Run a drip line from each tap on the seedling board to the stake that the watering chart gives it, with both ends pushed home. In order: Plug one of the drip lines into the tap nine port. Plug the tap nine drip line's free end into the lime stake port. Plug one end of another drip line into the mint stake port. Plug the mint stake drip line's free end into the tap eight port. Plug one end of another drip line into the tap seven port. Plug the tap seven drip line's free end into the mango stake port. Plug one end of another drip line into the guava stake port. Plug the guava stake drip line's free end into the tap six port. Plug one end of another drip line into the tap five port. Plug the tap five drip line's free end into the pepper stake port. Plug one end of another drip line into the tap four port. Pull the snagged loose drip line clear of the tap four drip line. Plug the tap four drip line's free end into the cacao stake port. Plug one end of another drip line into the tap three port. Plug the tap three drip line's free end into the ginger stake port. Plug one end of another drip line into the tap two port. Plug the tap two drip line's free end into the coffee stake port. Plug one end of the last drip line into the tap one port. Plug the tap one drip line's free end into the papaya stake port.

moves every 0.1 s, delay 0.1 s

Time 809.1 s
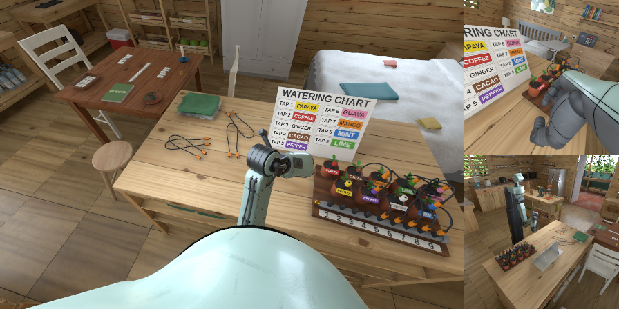C553 R552647347509592537599489504014t522532629i523579631m507553589r487548579e505664266

R457509522496488500500t500499500i500498499
R457510522496488499500t501504499i501495498m501500498r500500498
R457511521496488499500t500501500i500500499m501500500r500500501
R458511520495488499500t500502500m500500501r500500501
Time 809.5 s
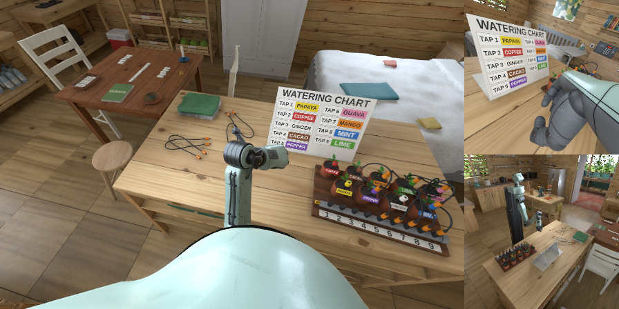C553 R533651357505595532597487522011t522534628i524576630m508553588r487548579e501664268

R458510520495488498500
R457509520495488498500
R456509520495489498500
R456509521495490498500
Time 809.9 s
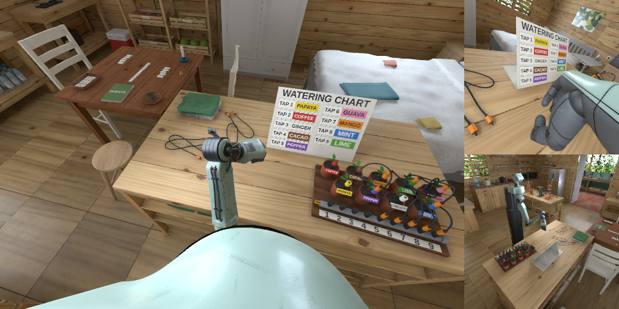C553 R514656365503597525591486540011t522535628i523578630m508553590r487548580e496663271

R456509521494490498500
R456510520494490497500
R456511518493490497500
R456512517493490496500
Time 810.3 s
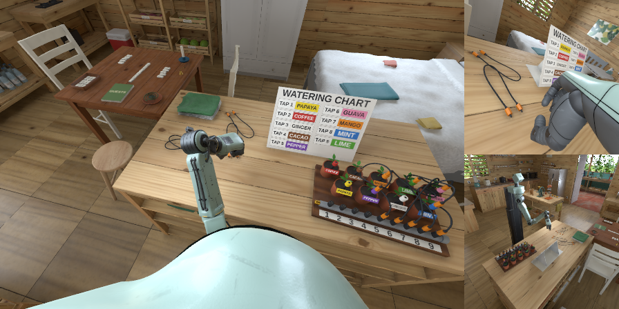C553 R494660374506598516583486554011t522535628i523578630m508553590r487548580e489660278

R456512518493490496500
R456514518492491495500
R458517516490492494500
R461521515488492493500
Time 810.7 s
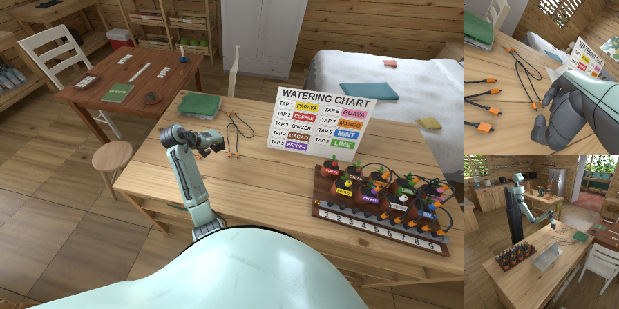C553 R475666382512599504574488567011t522535628i523578630m508553590r487548580e480656286

R467523513488493493500
R473524510488495493500
R480521508489496493500
R486517506491497494500
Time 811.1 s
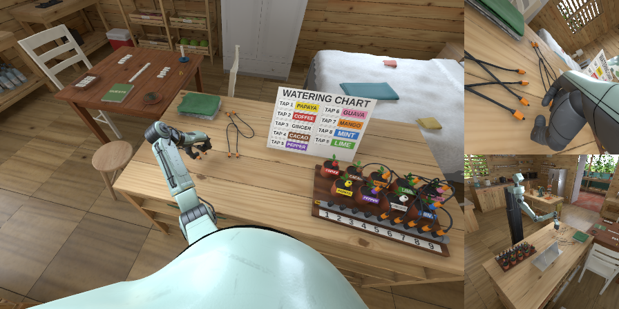C553 R462676386524596487566493575011t522535628i523578630m508553590r487548580e471648295

R491513504494498496500
R494509502496499498500
R497505501498499499500
hold
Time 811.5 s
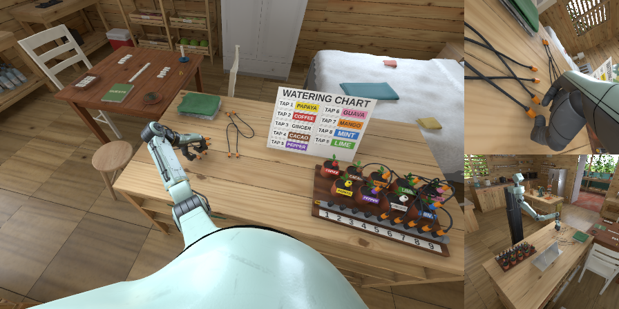C553 R458682387531593479564496577011t522535628i523578630m508553590r487548580e466643300

hold
R501501499
R500502499
R500503500500501501500
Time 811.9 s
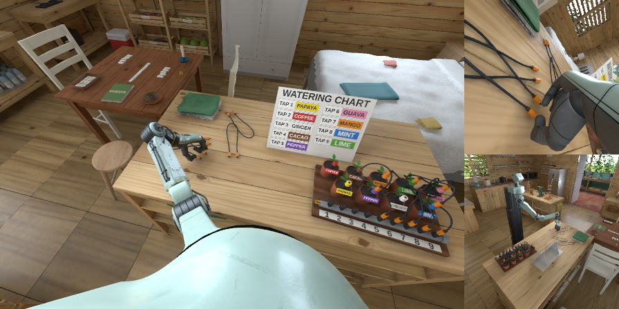C553 R458682387531593479563496577011t522535628i523578630m508553590r487548580e466643300

R499504500
R499505499500501500500
R499506499
R499507499
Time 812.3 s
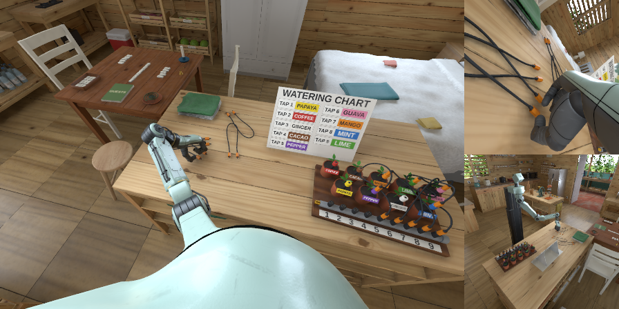C553 R458684387530593479564497576011t522535628i523578630m508553590r487548580e466643300

R498507498
R497505497
R497503495
R497502495
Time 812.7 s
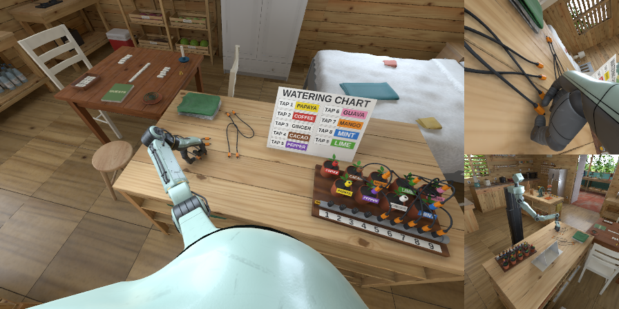C553 R456687386530593479564497576011t522535628i523578630m508553590r487548580e466643299

R497502496
R498502498
R499502499
R499501499
